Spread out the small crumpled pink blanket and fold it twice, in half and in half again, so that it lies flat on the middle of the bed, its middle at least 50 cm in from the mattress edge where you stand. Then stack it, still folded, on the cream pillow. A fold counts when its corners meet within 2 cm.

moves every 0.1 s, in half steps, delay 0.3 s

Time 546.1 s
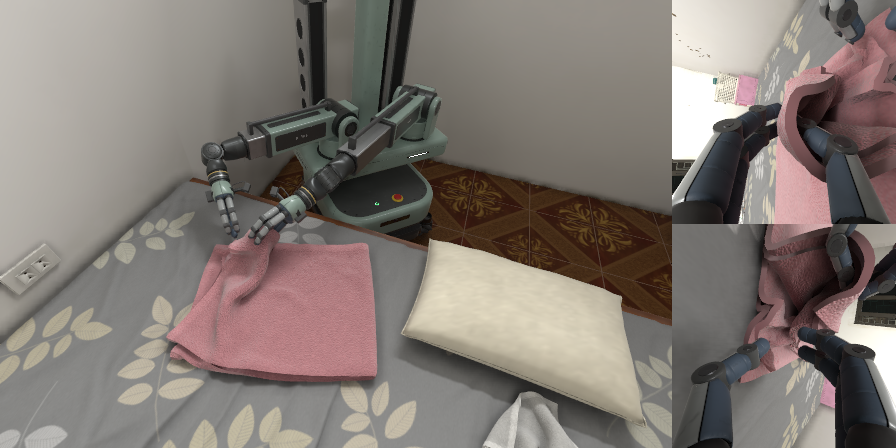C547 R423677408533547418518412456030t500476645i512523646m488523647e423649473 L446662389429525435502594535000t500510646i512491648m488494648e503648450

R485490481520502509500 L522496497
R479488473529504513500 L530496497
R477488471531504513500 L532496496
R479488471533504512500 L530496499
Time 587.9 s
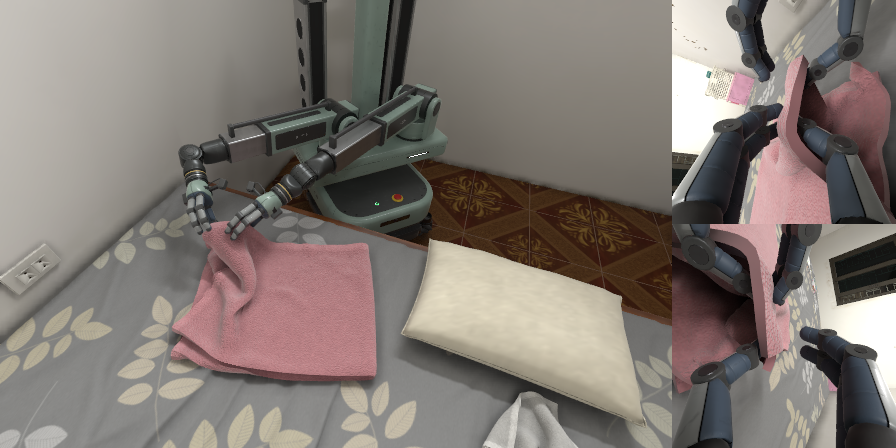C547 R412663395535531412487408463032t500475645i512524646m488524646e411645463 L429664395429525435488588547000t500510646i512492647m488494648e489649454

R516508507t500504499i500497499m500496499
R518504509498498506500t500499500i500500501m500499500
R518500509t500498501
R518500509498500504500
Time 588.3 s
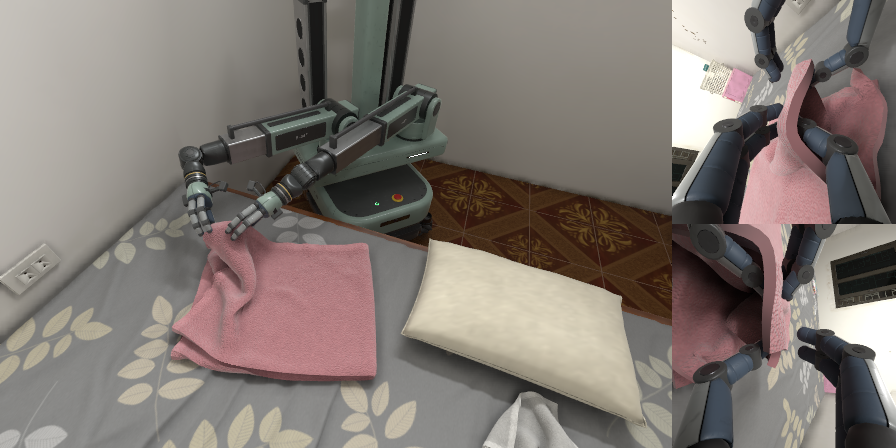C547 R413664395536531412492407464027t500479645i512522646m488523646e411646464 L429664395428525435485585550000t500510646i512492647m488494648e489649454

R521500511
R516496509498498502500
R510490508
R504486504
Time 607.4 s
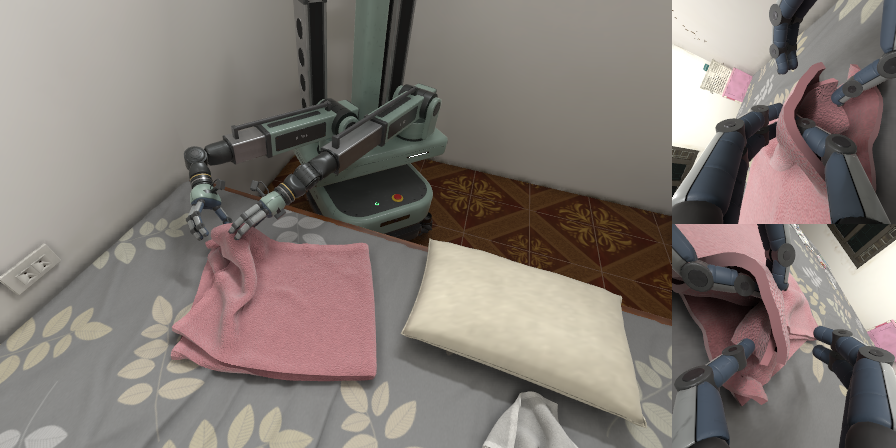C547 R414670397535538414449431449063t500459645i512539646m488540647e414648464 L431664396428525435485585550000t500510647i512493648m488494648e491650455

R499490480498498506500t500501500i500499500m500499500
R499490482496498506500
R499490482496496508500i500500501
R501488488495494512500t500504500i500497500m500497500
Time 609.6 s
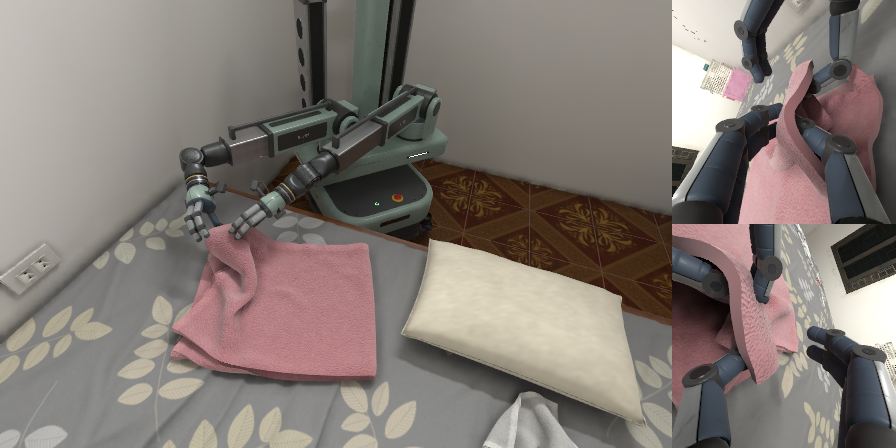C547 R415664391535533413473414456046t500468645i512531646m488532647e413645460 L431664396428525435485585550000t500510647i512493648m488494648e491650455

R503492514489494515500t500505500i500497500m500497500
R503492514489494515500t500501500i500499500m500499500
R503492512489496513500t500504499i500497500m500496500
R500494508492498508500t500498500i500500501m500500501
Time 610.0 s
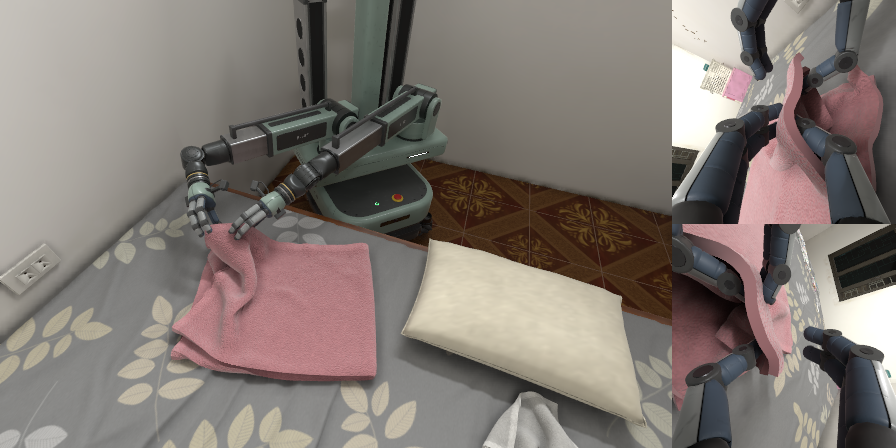C547 R415662394536530412481410462040t500472645i512529646m488529646e413646463 L431664396428525435485585550000t500510647i512493648m488494648e491650455

hold
Rt500497501
Rm500501500
hold
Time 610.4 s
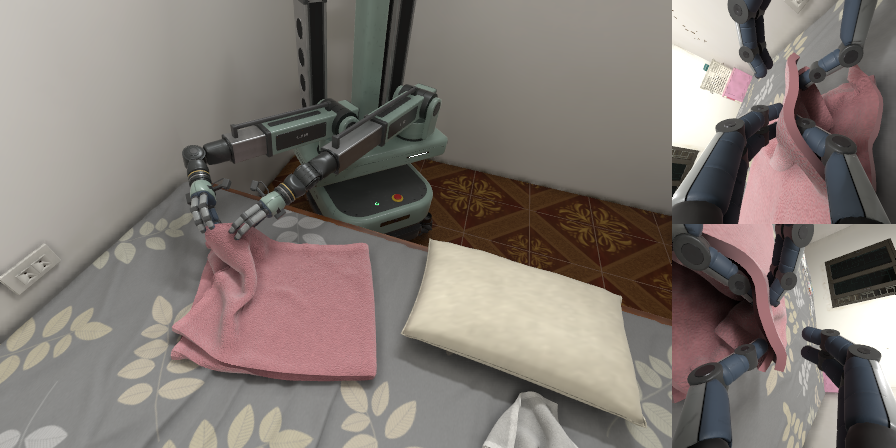C547 R415662395536528411487407466037t500473645i512527646m488527647e413646464 L431664396428525435485585550000t500510647i512493648m488494648e491650455

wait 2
R502498498508500504500i500501500
R504500496516500505500t500499500m500501500
R506502496524500507500
R506504494526502507500t500498500i500502500m500502500
R506504494526502507500
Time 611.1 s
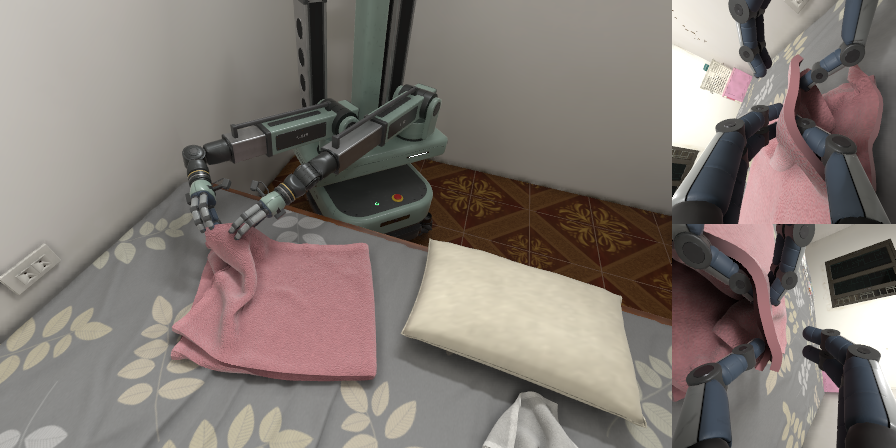C547 R415662395535529411488407465040t500471646i512528647m488528647e413646464 L431664396428525435485585550000t500510647i512493648m488494648e491650455

R506504492526502507500
R504504492526502507500
R504502490526502509500
R503500488526502509500
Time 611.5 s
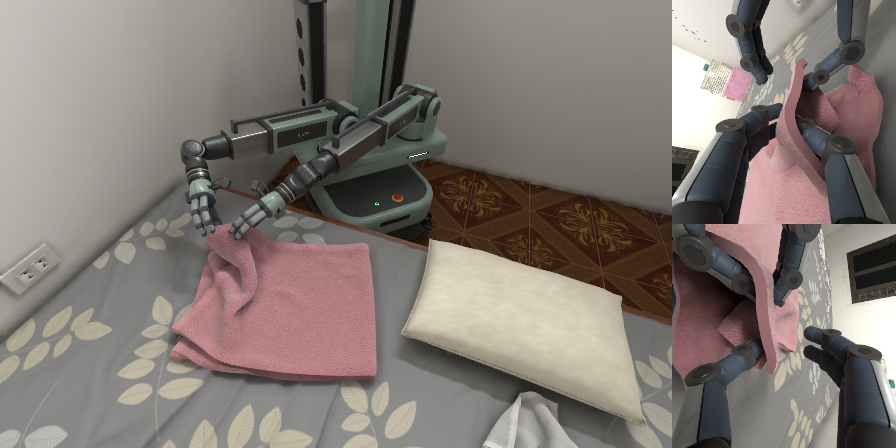C547 R416663394534543416491413452043t500469646i512530647m488530647e415640461 L431664396428525435485585550000t500510647i512493648m488494648e491650455

R503500488526502507500
R503500488526502507500
R501500488526502507500
R502498492518502505500
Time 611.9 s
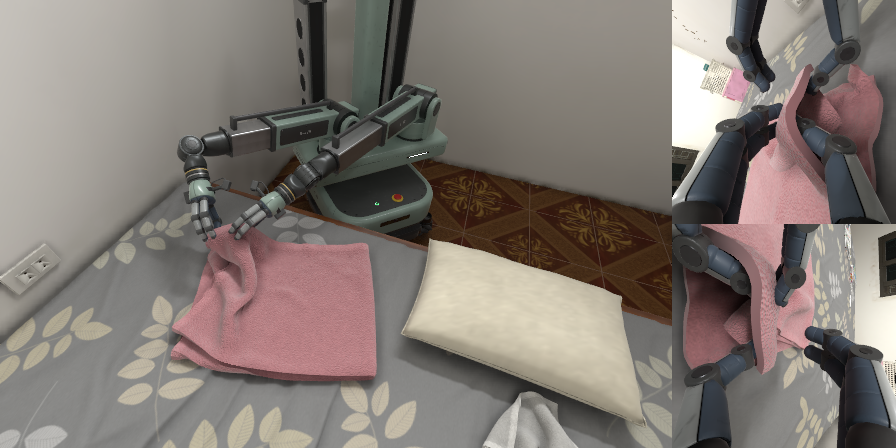C547 R416664393530557424494421439044t500469646i512530647m488530647e416634456 L431664396428525435485585550000t500510647i512493648m488494648e491650455

hold
hold
R502498500
hold
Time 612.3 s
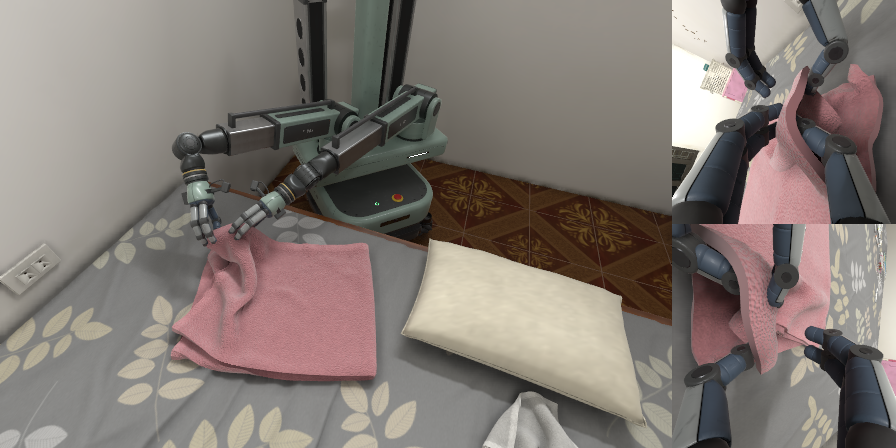C547 R416665391527568432496431428044t500469646i512530647m488530647e417628449 L431664396428525435485585550000t500510647i512493648m488494648e491650455

hold
R504502502506498504500t500502499i500497499m500498499
R506508502510498508500t500506499i500495499m500495499
R510510502512496509500t500501500i500498500m500499500
R510510504513496511500t500504500i500497500m500497500
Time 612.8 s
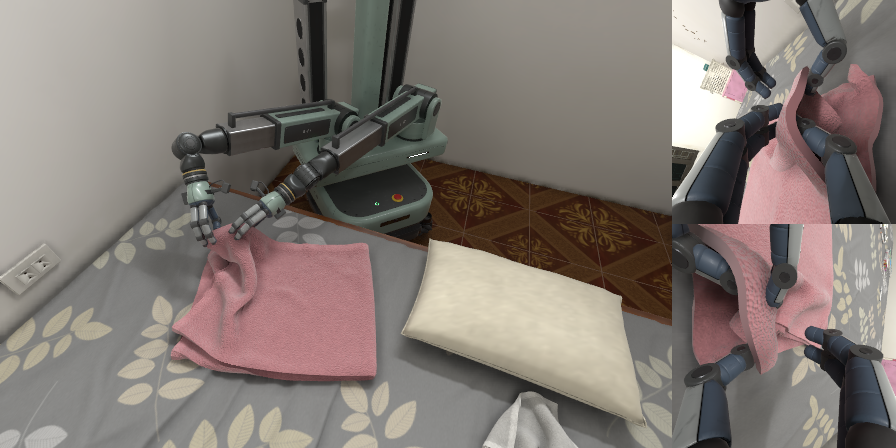C547 R416665391527570434496432427044t500469645i512530647m488530647e417628449 L431664396428525435485585550000t500510647i512493648m488494648e491650455

R508508504510496508500t500504500i500496500m500496500
R504504506t500503500i500498500m500498500
R502504506502498502500t500503500i500496500m500496500
R502502506500498502500t500504500i500495500m500496500
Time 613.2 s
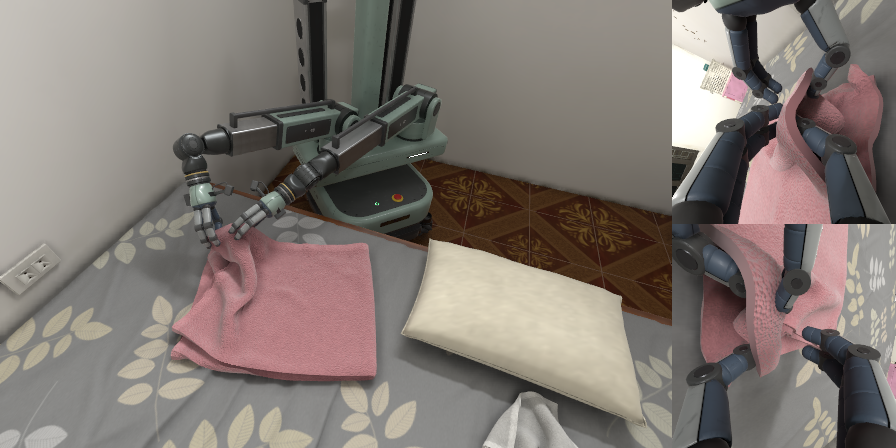C547 R417667392524575439501437422037t500473645i512527647m488527646e419627447 L431664396428525435485585550000t500510647i512493648m488494648e491650455

R502504508m500496500
R500502508498498502500t500504500i500495500m500496500
R500502508t500504500i500495500m500496500
R500502506500498502500i500495500m500496500
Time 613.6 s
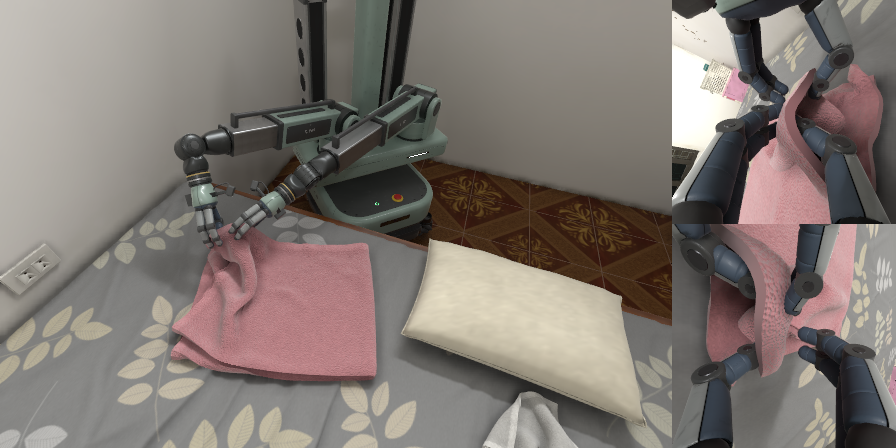C547 R418669393524577441503438421027t500478645i512521646m488522646e420627447 L431664396428525435485585550000t500510647i512493648m488494648e491650455

R500502506500498502500t500504500i500495500m500496500
R500502506t500504500i500495500m500496500
Ri500495500m500496500
Rt500504500i500495500m500496500
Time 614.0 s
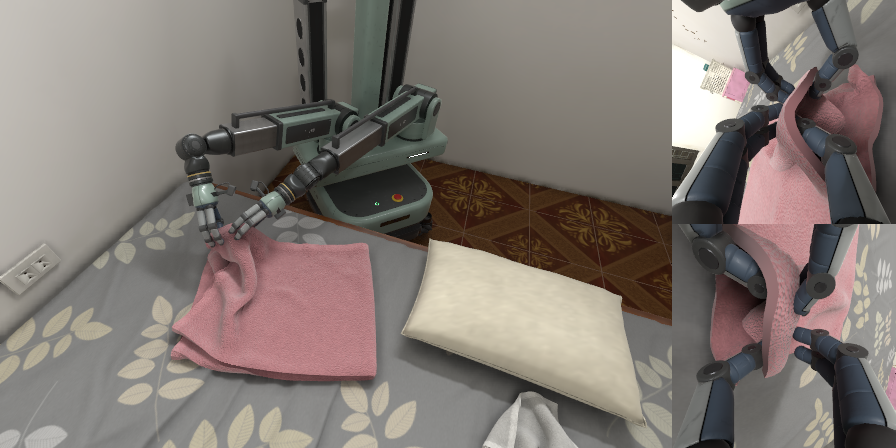C547 R418669394524577440505438422019t500481645i512517646m488518646e420628448 L431664396428525435485585550000t500510647i512493648m488494648e491650455

Rt500504500i500495500m500496500
Ri500495500m500496500
Rt500504501i500495500m500496501
Rt500504500i500494499m500501500
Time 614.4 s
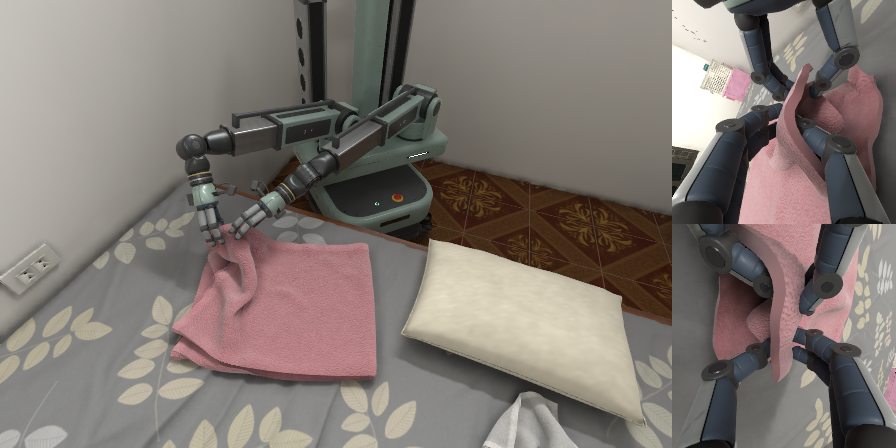C547 R418670394524577440505438422009t500486645i512511647m488513646e420628448 L431664396428525435485585550000t500510647i512493648m488494648e491650455

Rt500504500i500494499
Rt500506500i500493499
Ri500497499
Rt500507499
Rt500504498i500494498m500498500
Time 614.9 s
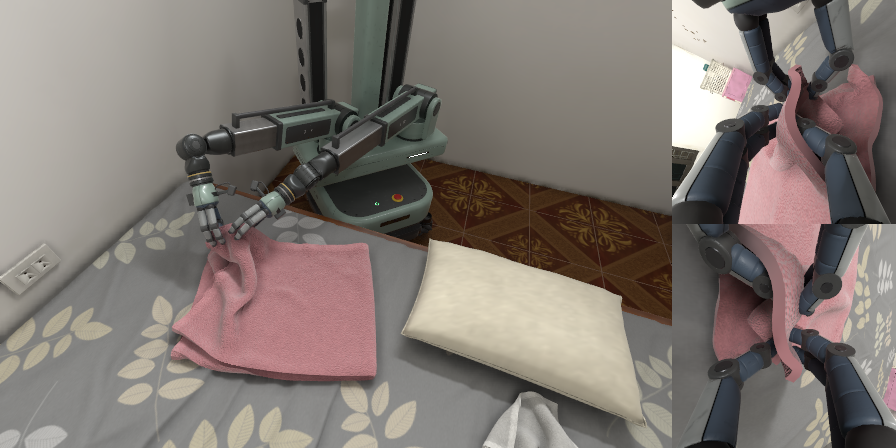C547 R418670394524577440505438422004t500489646i512509648m488513647e420628448 L431665396428525435485585550000t500510647i512493648m488494648e491650455

Rt500507496i500490496m500495498
Rt500510495i500487495m500492498
Rt500512494i500487494m500493497
Ri500487495
Rm500494498
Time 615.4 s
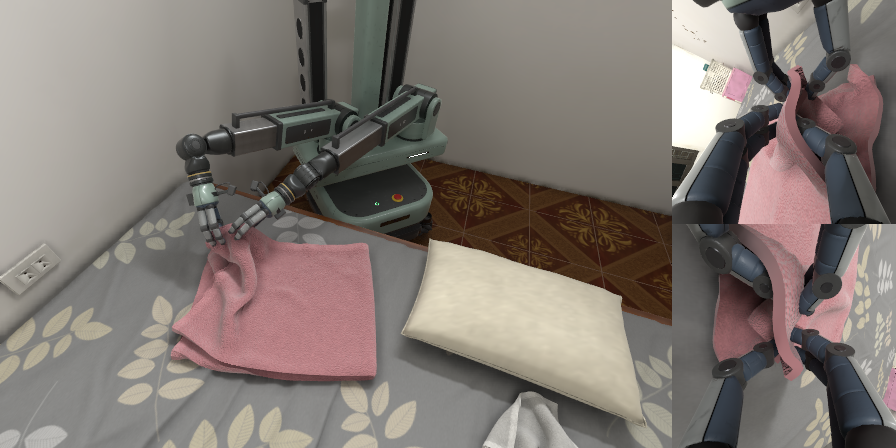C547 R418670394524577440505438422002t500492646i512509648m488512646e420628448 L431665396428525435485585550000t500510647i512493648m488494648e491650455

Rt500511495
hold
R498500502496498500500 L500500502
R494500504490496498500 L498504504
R490498508484496497500 L496508504502500498500
R488498509480496497500 L496508506
R486498509480496497500 L496510506
R486498509480496497500 L494510506502500498500
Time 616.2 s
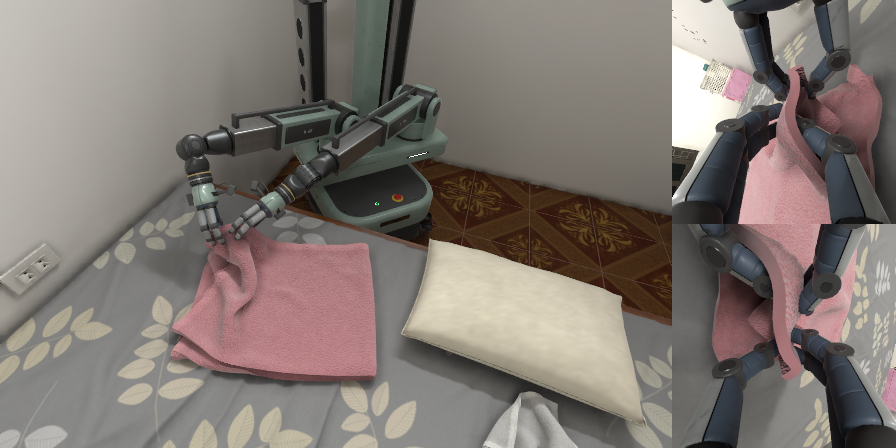C547 R417670395525575438506435424001t500492646i512509648m488511646e419630450 L431665396428525435485585550000t500510647i512493648m488494648e490650455

R486498509480496497500 L494510506
R484498509480496497500 L494510506502500498500
R486500509480496497500 L496510506502500498500
R486502511482498499500 L496510506502500498500
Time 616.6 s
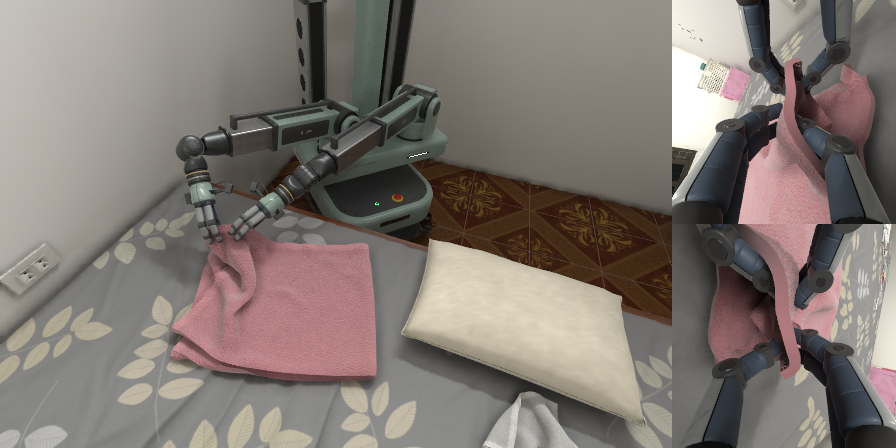C547 R415670396528567431506427431001t500492646i512509648m488511646e416633454 L430667397429527435486585551000t500510647i512493648m488494648e490651456

R488506511482498499500 L496510506502500498500
R488508511484498499500 L498512506502500498500
R486508511484498499500 L498512506502500498500
R487508513484496501500 L498512504504500498500
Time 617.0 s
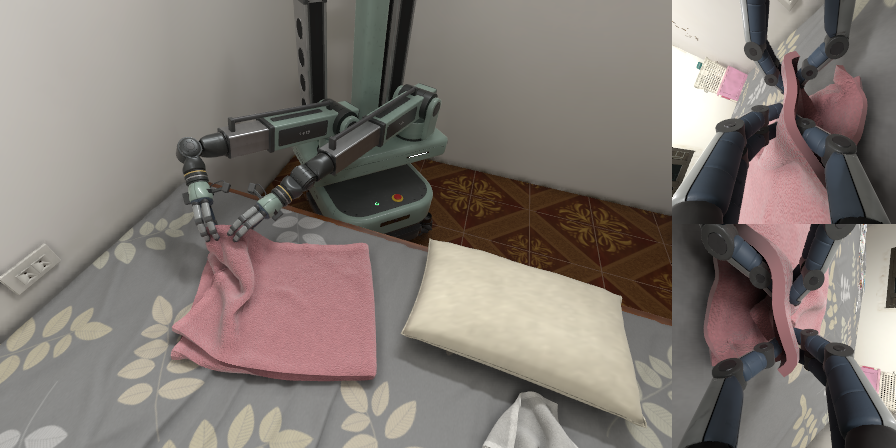C547 R413670397531558425506420441000t500492646i512509648m488511646e413638459 L429669398429528436487585552000t500510647i512494648m488494648e488652456

R487508513484496501500 L498512504
R485508513484498501500 L500510504502498498500
R486506509488498501500 L502508504502498498500
R490502506 L504504502
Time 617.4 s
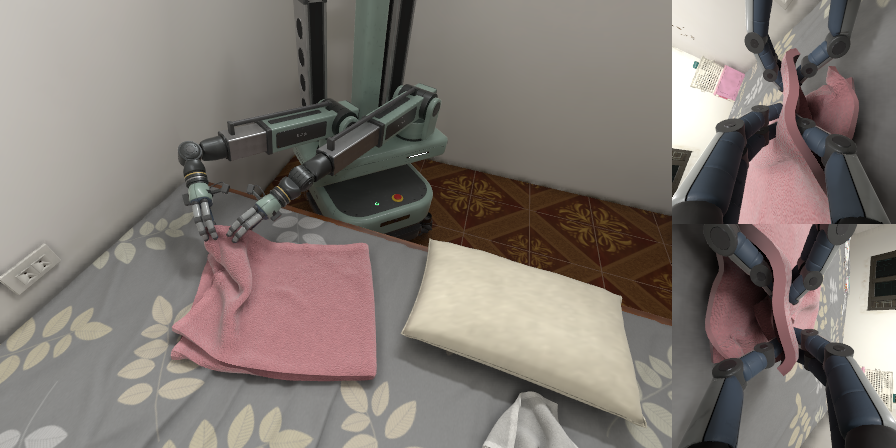C547 R411671399532550420506414449000t500492646i512509649m488511646e412643463 L427671399429530436488584553000t500510647i512494647m488494648e487653457

R492500504498500500500 L506502500
hold
hold
hold
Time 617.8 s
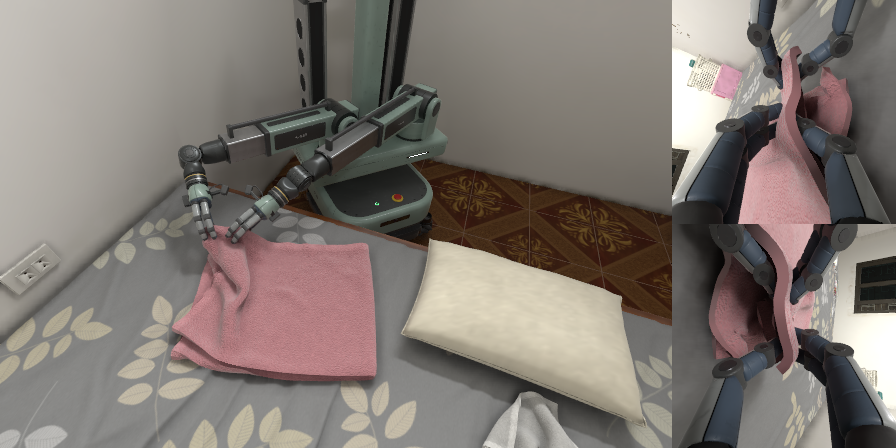C547 R410673400534544417507411456001t500493646i512510649m488511646e410647465 L426673400430531436489584554000t500510647i512494647m488494648e486654458

R496500502 L508504498502500498500
R496504502 L508510498504500496500
R498508502 L506514498504500494500
R498508502 L506516498504500494500
R498508504 L506516498504500494500
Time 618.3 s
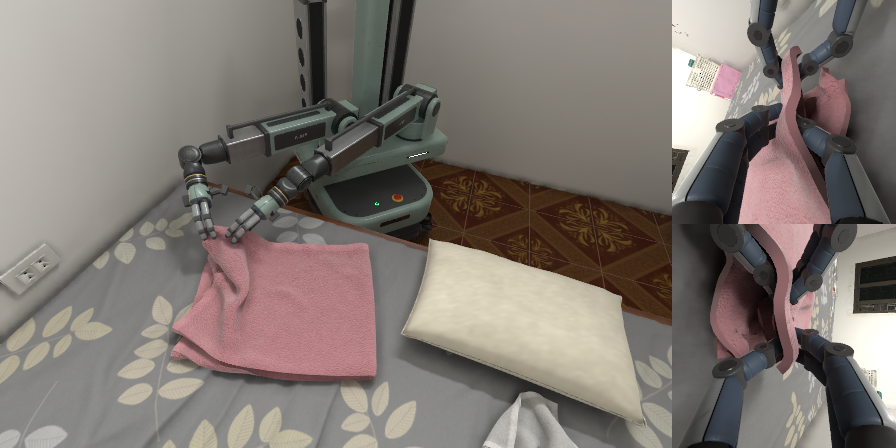C547 R409673400534544417507411456000t500493646i512510649m488511646e410647465 L426673400430532436489583554000t500510647i512494647m488494648e486654458

R498506504 L504516498506500496500
R496506504 L504516498506498496500
R498506502 L504516498506498494500
R498508502 L504518498506500494500
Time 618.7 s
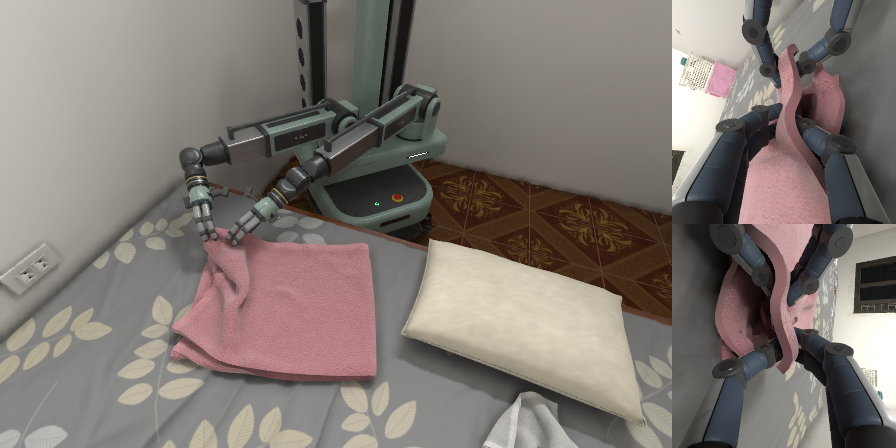C547 R410675401534544417507411456000t500493646i512509649m488511646e410649466 L426676400431535437492583556000t500510647i512494647m488494648e485654457

R498506502 L504516498506500494500
Rt500505497i500492496m500497499 L504512496
R496496500t500495499i500502497m500503500
R496492500t500488500i500509498m500508501
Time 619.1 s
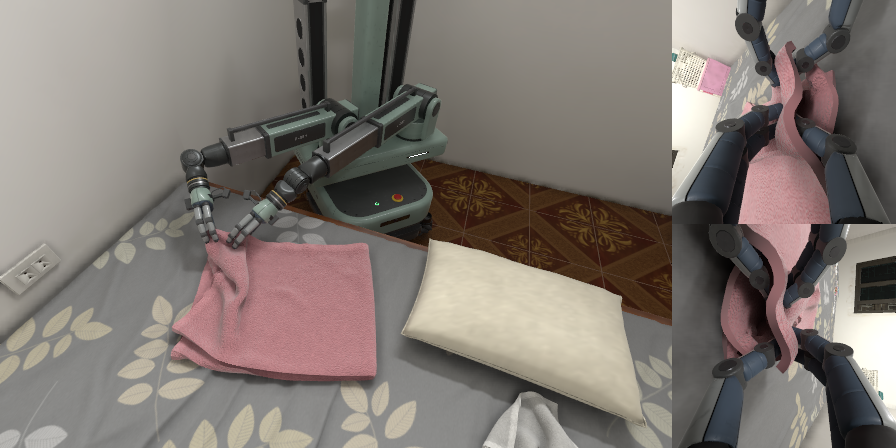C547 R410677401533544417507411456000t500493646i512509649m488511646e410651466 L425679400432540438494581559000t500510647i512494647m488494648e484655456

R498488498t500488500i500511498m500509501
R500488498t500490500
R500490496t500495500i500506500m500504500
R492492498498500500500
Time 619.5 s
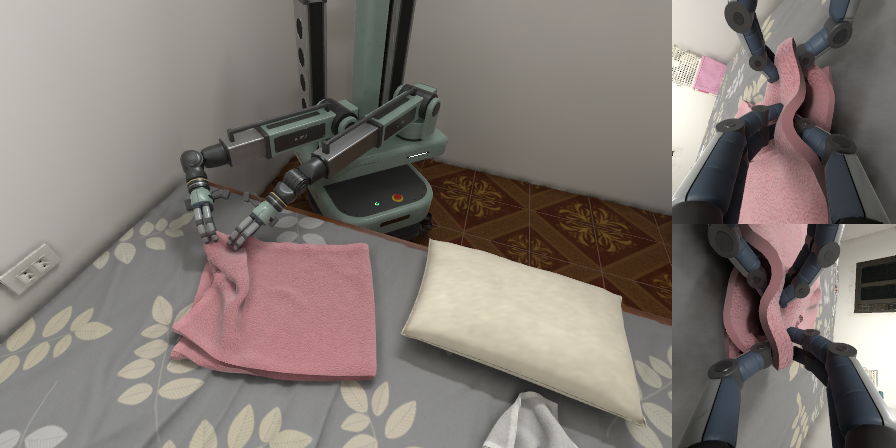C547 R409677401533544417507411456007t500488645i512511647m488513646e410651466 L426681400433541439495580560000t500510647i512494647m488494648e484655456

R484492501498500498500t500497500i500504500m500504500
R476492501496500498500i500503500m500503500
R474492501t500496500i500504500m500504500
R474492501496500498500m500503500
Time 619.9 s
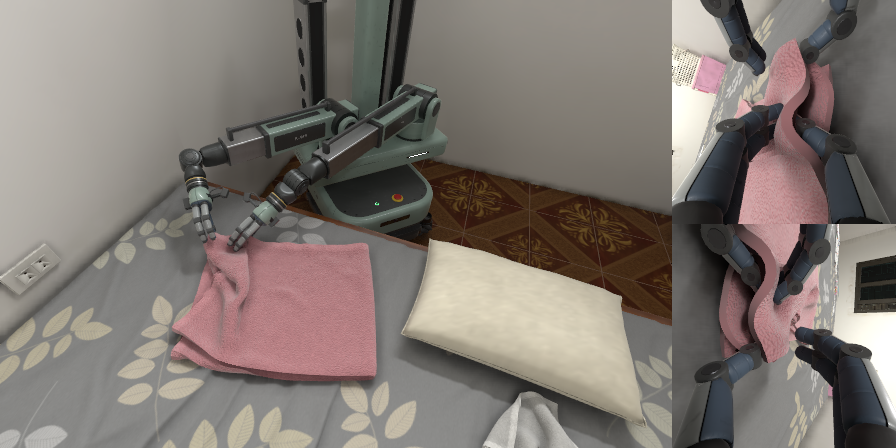C547 R409676400533544417507411456025t500478646i512520646m488520647e409650466 L426681400433542439495580560000t500510647i512494647m488494648e484655456

R474490503t500497500i500503500m500503500
R472490509496500498500
R471490515494500498500t500498500i500502500m500502500
R469490520492500498500i500502500
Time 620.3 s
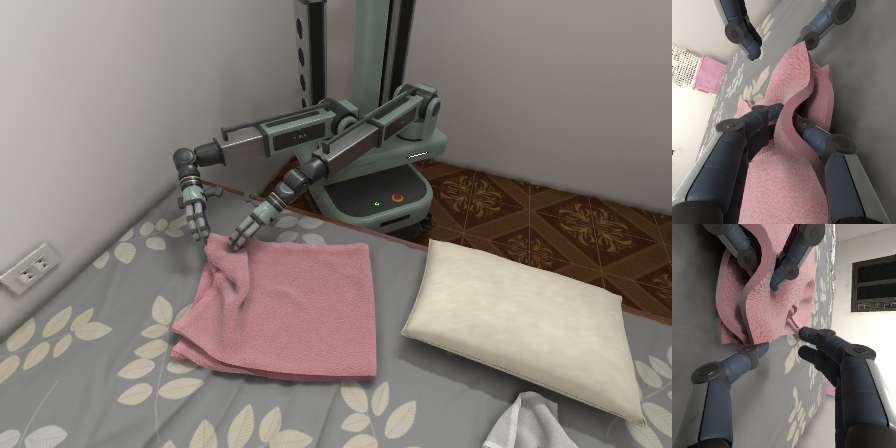C547 R404675401534542416506410458032t500475646i512524647m488524647e405650466 L426681400433542439495580560000t500510647i512494647m488494648e484655456

R469490520492500498500t500498500i500502500m500502500
R467490520492500496500i500502500
R471490519494500496500
R479492515
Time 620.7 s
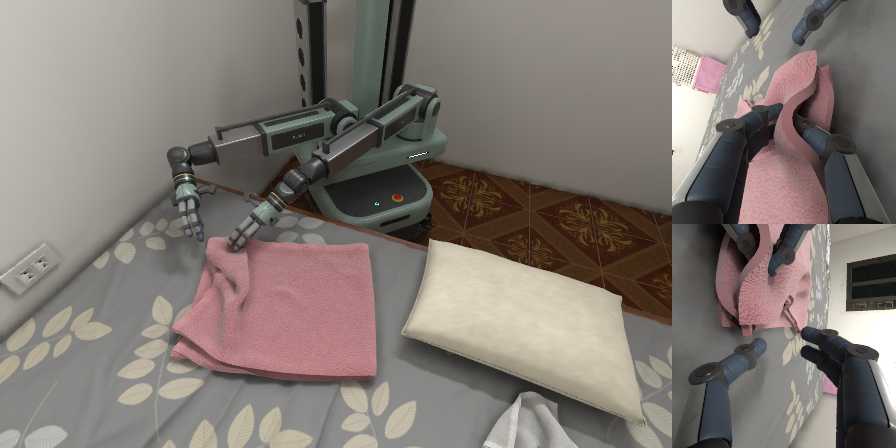C547 R399673403534539414505408461037t500472646i512526647m488526647e400650468 L426681400433542439495580560000t500510647i512494647m488494648e484655456

hold
hold
hold
hold
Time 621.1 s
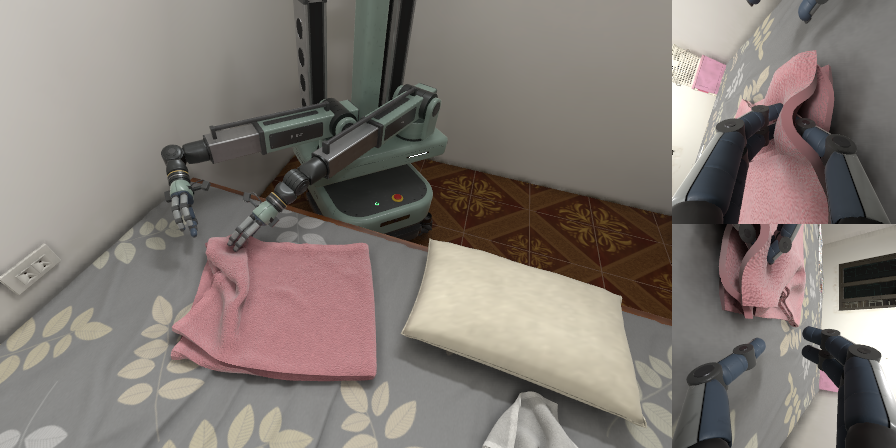C547 R394672406535534413503407464040t500471646i512528647m488527647e394651471 L426681400433542439495580560000t500510647i512494647m488494648e484655456

Lt500473484i500520489m500521489
L502498498502500498500t500488492i500506495m500507495
L502498496504502496500t500507498i500490499m500490499
L502496494504502496500t500513499i500485499m500485499
L502496494504502496500t500515500i500484500m500484500
L500498494504502496500i500489500m500489500
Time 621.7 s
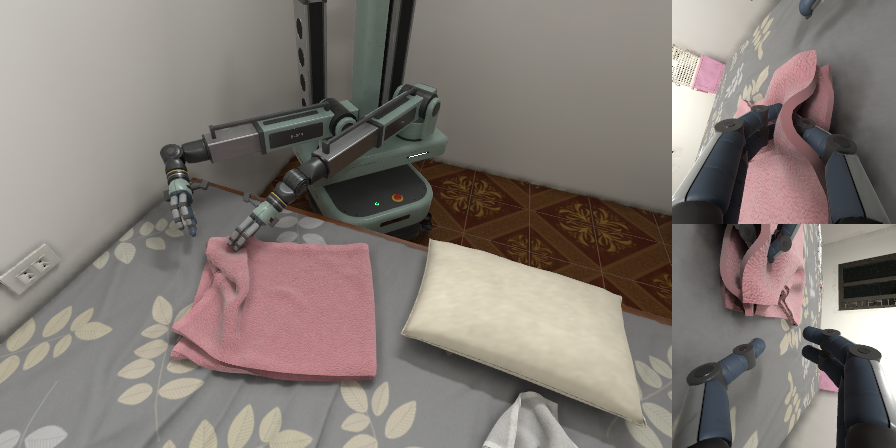C547 R394672406535534413503407464040t500471646i512528647m488527647e394651471 L426681399433542439496580560000t500510646i512493647m488493647e484655455

L500498494504502496500t500504500i500496500m500496500
L500498496504502496500m500499500
L502498504504504498500
L503498514502508498500t500498500i500501500m500502500
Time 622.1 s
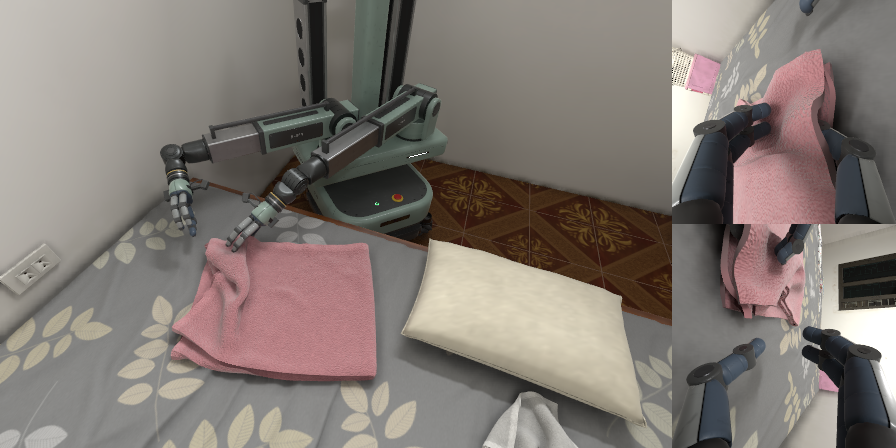C547 R394672406535534413503407464040t500471646i512528647m488527647e394651471 L426681398433546441499578562030t500524645i512477646m488477646e483653453

L503498522500512500500t500495499i500503500m500504499
L503498524500514500500t500494498i500504499m500505499
L503498524500514500500t500497499i500502499m500502499
L503500524500514500500t500502500i500498500m500498500
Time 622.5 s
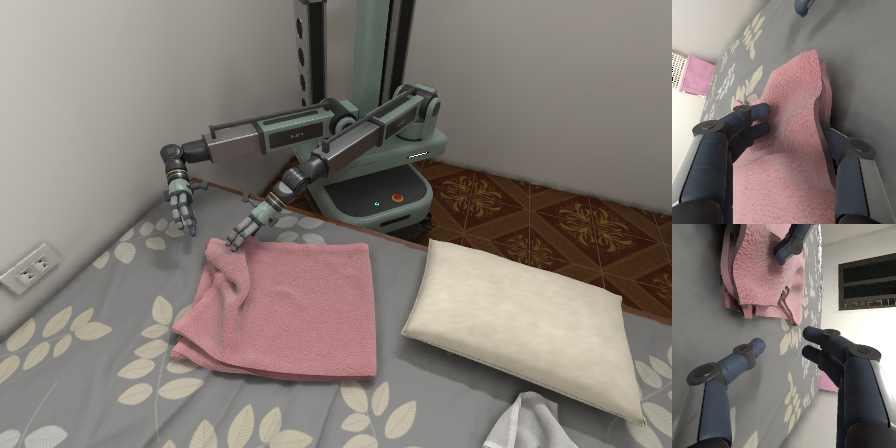C547 R394672406535534413503407464040t500471646i512528647m488527647e394651471 L426681400432548444503578563027t500523645i512478646m488479646e484652453

L503500526500512500500t500506502i500496501m500495501
L503498526500512502500t500506501i500495501m500495501
L511492523t500504501
L519486521498504504500t500503500i500497500m500497500
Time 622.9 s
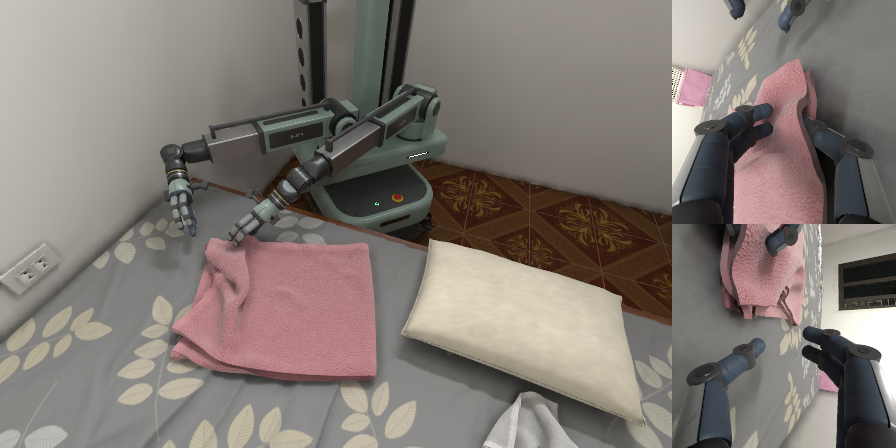C547 R394672406535534413503407464040t500471646i512528647m488527647e394651471 L426681405428548450508578563026t500521644i512479646m488479646e487652454

L525482521496502506500
L527480521496502506500t500502500m500498500
L527480521496500506500
L525480519496500506500
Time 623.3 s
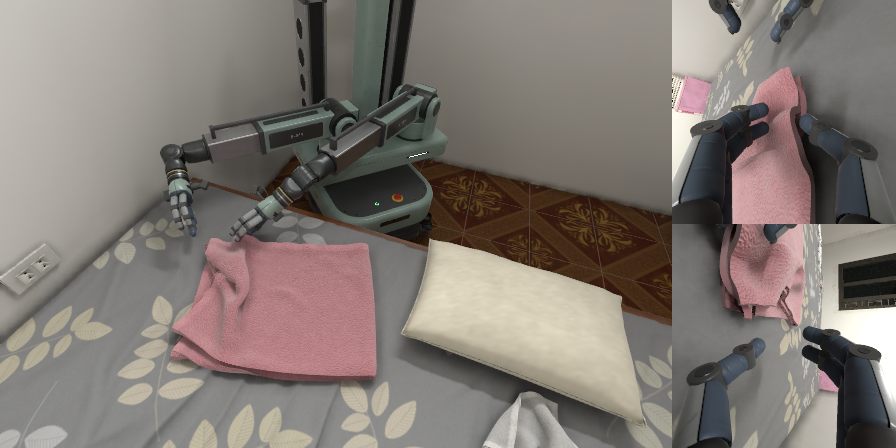C547 R394672406535534413503407464040t500471646i512528647m488527647e394651471 L428680408425546452509578562033t500526645i512475646m488476646e489652456

L517484513
hold
hold
L502498500
